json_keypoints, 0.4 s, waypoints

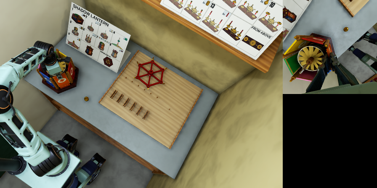R 403 278 179, 0 0 -100, -51 -86 0, 4. Base. Camera 156 -275 1321, 34 9 -93, 53 -84 12
{"arm": {"points": [404.0, 278.5, 299.5, 409.5, 288.7, 179.5, 397.3, 268.2, 179.5]}, "base": [0.0, 0.0, 0.000]}

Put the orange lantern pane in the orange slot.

{"arm": {"points": [404.0, 278.2, 290.9, 408.8, 286.8, 170.9, 398.6, 269.6, 170.9]}, "base": [0.0, -0.1, 0.000]}
